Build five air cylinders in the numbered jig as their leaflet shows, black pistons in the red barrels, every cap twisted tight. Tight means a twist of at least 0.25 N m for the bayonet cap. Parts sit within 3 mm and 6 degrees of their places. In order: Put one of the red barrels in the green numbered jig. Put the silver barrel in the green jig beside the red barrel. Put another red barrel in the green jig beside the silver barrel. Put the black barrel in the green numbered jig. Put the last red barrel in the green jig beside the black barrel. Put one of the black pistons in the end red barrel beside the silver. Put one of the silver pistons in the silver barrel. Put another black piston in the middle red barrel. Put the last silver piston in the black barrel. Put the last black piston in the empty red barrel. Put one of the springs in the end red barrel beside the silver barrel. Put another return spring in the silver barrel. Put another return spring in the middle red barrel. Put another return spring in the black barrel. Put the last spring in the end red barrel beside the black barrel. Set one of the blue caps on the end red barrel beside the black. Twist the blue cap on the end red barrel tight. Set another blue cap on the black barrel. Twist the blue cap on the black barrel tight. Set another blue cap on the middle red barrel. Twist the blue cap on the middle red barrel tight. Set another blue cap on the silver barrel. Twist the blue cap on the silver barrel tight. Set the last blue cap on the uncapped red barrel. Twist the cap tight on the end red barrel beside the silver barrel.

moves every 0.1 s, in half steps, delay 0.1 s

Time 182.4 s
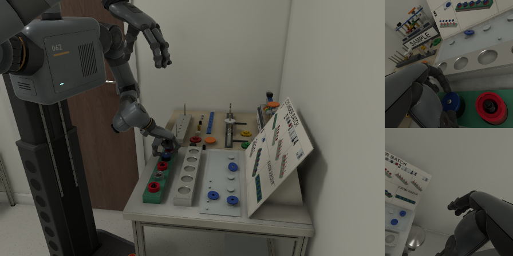C525 R469534429500600501588500453096t517487622i529606623m506607625r482607621e394518377 L472646498501600500410501457019t517479608i526431609m506455564r487458557e426603574

L500508500500508500500
L502512500500518502500
L504514501500538502500
L506516501500556502500e534458559
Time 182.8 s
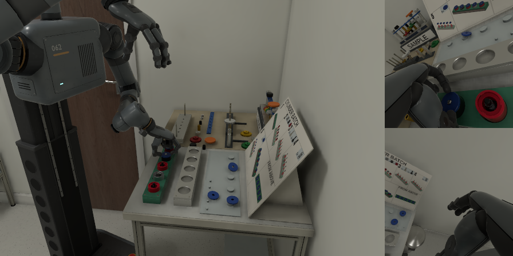C525 R469534429500600501588500453096t517487622i529606623m506607625r482607621e394518377 L472646498501600500407501463020t516479608i526431609m506455564r487458557e427601576

L510516498500570502500e548442569
L512518498500580502500e554430568
L513518494502584502500e555426562
L513518492502584502500e557424547
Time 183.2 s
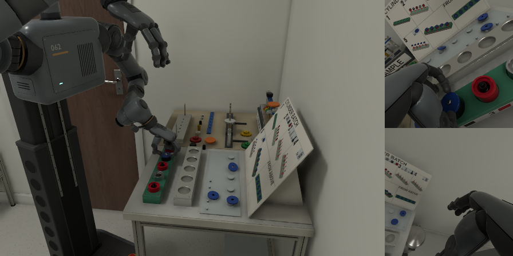C525 R469534430500600500588500453096t517487622i529606623m506607625r482607621e394518377 L473647497501600499401501513020t516480608i526432608m506455564r487458557e436590590

L512520490500582500500e557426535
L512520486500578500500e556432521
L510520486500574502500
R509504490 L507520483500572502500t502477493i499518492m500500499r500499499
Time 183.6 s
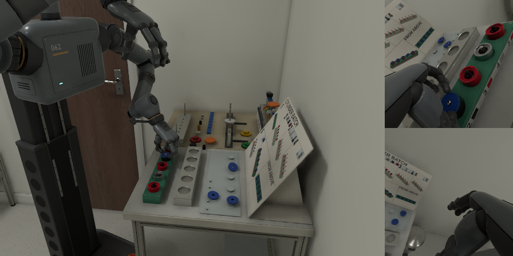C525 R468534430500600500588500453096t517487622i529606623m506607625r482607621e394518377 L473647497501600500421501562021t517481608i526432608m506455564r487458557e448572599

L505520483500566500500
L503520481498560500500
L503520483498550500500
L501520484498540500500
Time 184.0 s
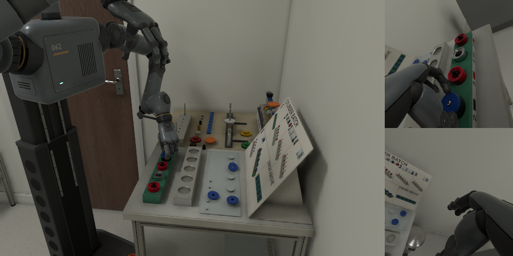C525 R469534430500600500589500453096t517487622i529606623m506607625r482607621e394518377 L473647496500600500466500594021t518482608i526433608m506455564r486457556e459559598

L501520484498524500500
hold
R507504491 L502520486
hold
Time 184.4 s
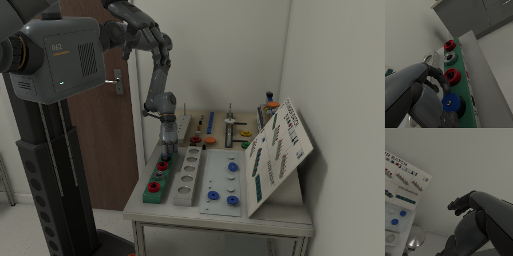C525 R469534430500600500588500453096t517487622i529606623m506607625r482607621e394518376 L473647496500600500483500598021t518482608i526433608m506455564r486457556e464554596

L501518484t501481495i499513494
L501510484t500494499i500505499
L501500484t500501500i500499500
L501494484t500502500
